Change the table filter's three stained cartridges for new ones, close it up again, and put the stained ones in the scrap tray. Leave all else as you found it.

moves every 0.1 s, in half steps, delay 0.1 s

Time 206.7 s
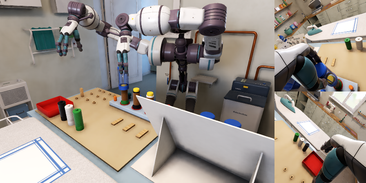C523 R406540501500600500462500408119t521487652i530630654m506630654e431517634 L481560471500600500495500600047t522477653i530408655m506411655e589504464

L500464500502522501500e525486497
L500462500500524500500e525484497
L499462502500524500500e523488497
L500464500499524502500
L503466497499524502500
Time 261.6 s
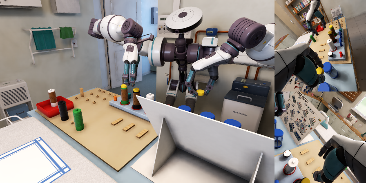C523 R492567444500600500483500401054t522521653i530595655m505595654e432514565 L564569410500600500599500487021t521462653i531422654m506419655e684550450

R425490514501480498500 L448502535500476500500
R427494515501480498500 L447502538500474500500e490480498
R427498513500478500500e477536540 L446502540499472502500
R427498515500476500500e480538537 L445502542499470502500
R428498515500472500500e483536534 L441504542499470502500
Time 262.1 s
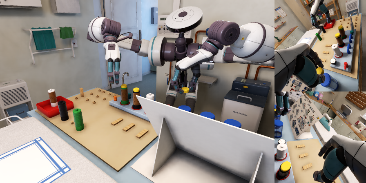C523 R472566448500600500505500400054t522521653i530595655m505595654e425523578 L550570420500600500599500511021t521462653i531422654m506419655e681546450

R433500515500470500500 L440504540499472502500
R438500517500470500500 L441502538499472502500
R439502522500470500500 L442506541500472500500
R438502524500470500500 L442506539498472499500t505479493m500506497e452470491
R436502523500472500500 L448504537498474499500e456468492
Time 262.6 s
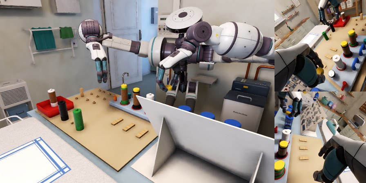C523 R454566454500600500533500405054t522521653i530595655m505595654e422531586 L534571431500600501593500538021t521462653i531422654m506419655e671541447

R435502520500472500500 L454506533500476500500e457474493
R440498518500470500500e496514500 L463506526499482502500
R445508522503472499500 L474518521500486500500
R452504517502478501500 L474514515499490502500
R462502512502482501500 L477514512499494502500
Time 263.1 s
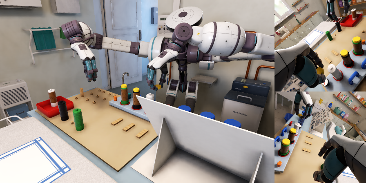C523 R438566460501600499557499418054t522521653i530595655m505595654e420537588 L523573439500600500584500554021t522462653i531422654m506420654e660535445

R476500510502488501500 L479516515500496500500
R487500505502494501500 L480518516500494500500
L481520514500494500500
R499502502 L482518512500494500500
R500500500500500500500 L485514509
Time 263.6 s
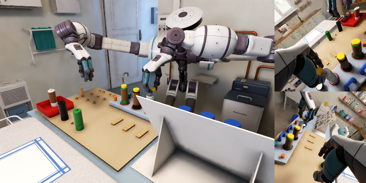C523 R433567461500600500563500422054t522521653i530595655m505595654e420537588 L517578443500600500581500559021t522462653i531422654m506420654e654536443

L491508507498498499500
L496504505
hold
hold
L500502500
L499502502499500502500
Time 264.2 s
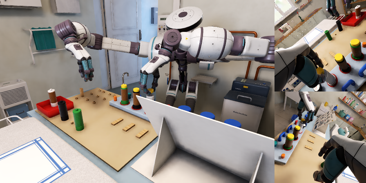C523 R433566461500600500563500422054t522521653i530595655m505595654e420537588 L516580444500600500580500560021t522462653i531422654m506420654e651536443

L501502503498500504500
L502502501497500503500
L502504501496500505500e510498502
L501506503496500505500
L501504503497500503500
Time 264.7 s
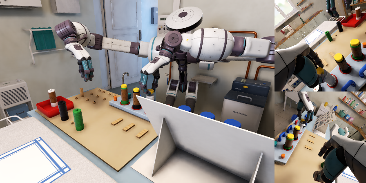C523 R433567461500600500563500422054t522521653i530595655m505595654e420537588 L516581444497600497580504560021t522462653i531422654m506420654e652536443

L499504502497500503500
L500506500
L500508500
L500508500
L499508502
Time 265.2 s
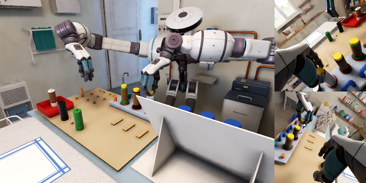C523 R433566461500600500563500422054t522521653i530595655m505595654e420537588 L515583444495600495580507560021t522462653i531422654m506420654e653537443

L499508502
L497506501
L498506499
L500506500
hold
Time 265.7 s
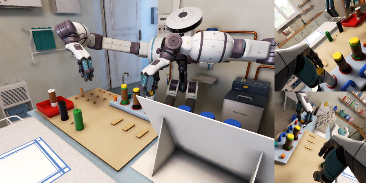C523 R433566462500600500563500422054t522521653i530595655m505595654e420537588 L515583444495600495580507560021t522462653i531422654m506420653e653538443

Li498516494m501504499
hold
L499508502
hold
L500512500
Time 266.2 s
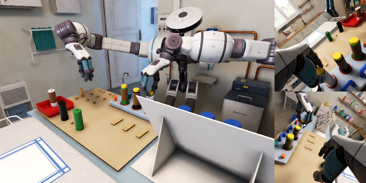C523 R433566462500600500563500422054t522521653i530595655m505595654e420537588 L515583445495600495580507560021t523462653i529422654m506420653e653538443

L500514500
L502516501
L502518501503500499500t502478493m500503501
hold
hold
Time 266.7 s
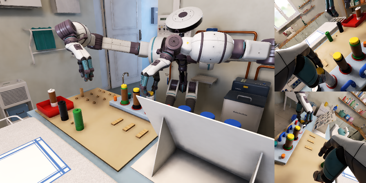C523 R433566462500600500563500422054t522521653i530595655m505595654e420537588 L515584445494600494580508560021t523462653i529422654m506420652e654538443

hold
L500516500
L500514500
L500508500
L500504500
L500502500
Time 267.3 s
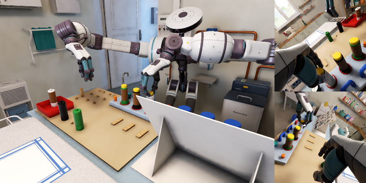C523 R433566462500600500563500422054t522521653i530595655m505595654e420537588 L515583445494600494580508560021t522462653i529422654m506420653e654538443

Lt502483495i500512496
Lt501494499i500504499m500501500
Lt500501500i500499500m500500499
Lm500500499
L499500497t500501500m500499500
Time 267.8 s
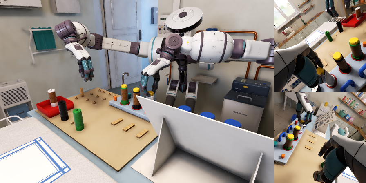C523 R433566462500600500563500422054t522521653i530595655m505595654e420537588 L515584445495600495580507560024t521464653i530420654m506419654e653538443

Li500499500m500499500
Lt501502500i500497500m500497500
Lt501507500i500493500m500493500
Lt500509500i500492500m500492500
Lt499506500i500495500m500495500
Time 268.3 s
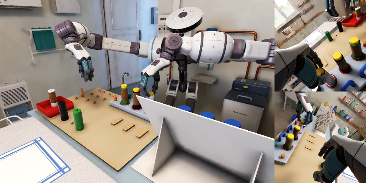C523 R433566461500600500563500422054t522521653i530595655m505595654e420537588 L515584444495600495580507560031t522467653i529416654m506415654e653538443

Lm500499500
hold
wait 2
L500496500
L500490500503500499500
L500480500504500495500
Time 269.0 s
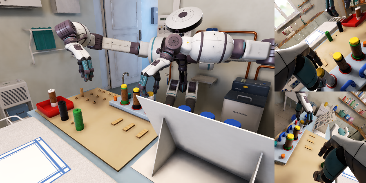C523 R433567461500600500563500422054t522521653i530595655m505595654e420537588 L515583444495600495580507560042t521473653i530411654m506411654e653538443

L499474502505500493500t500502500i500498500m500498500e488476503
L491470505504500495500e483472504
L482472512504500495500i500498500
L470482520
L463496526
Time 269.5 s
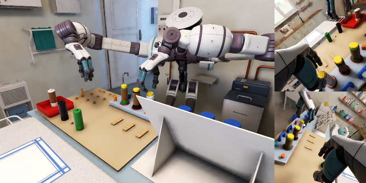C523 R433566461500600500563500422054t522521653i530595655m505595654e420537588 L514576446499600499580501560045t521475653i530409654m505409654e649533443

L459500530
L461500531e456486501
L462498529
L460498527
L467504521
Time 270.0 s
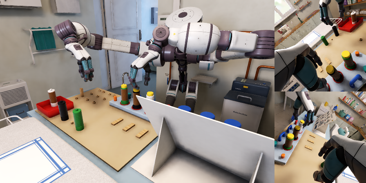C523 R433567461500600500563500422054t522521653i530595655m505595654e420538588 L503576454500600500580500560046t521475653i530409654m505409654e637530443

L478510517
L489514511
L496518505
L501522503
L501526503e501508498
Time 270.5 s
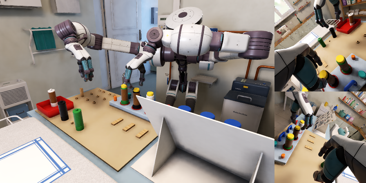C523 R433566461500600500563500422054t522521653i530595655m505595654e420538588 L498579458500600500580500560046t521475653i530409654m505409654e631531443

L502522501
L501512498
L501504498
L500502500
hold
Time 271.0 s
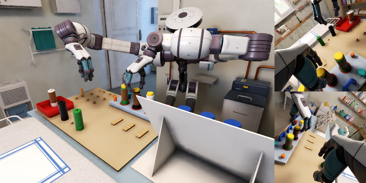C523 R433566461500600500563500422054t522521653i530595655m505595654e420538588 L498583458500600500580500560046t521475653i530409654m505409654e631533443

hold
L499502502
L498504504t500498500i500501500
Lt500495500i500504500m500504500
Lt500495500
Lt500496500i500504500
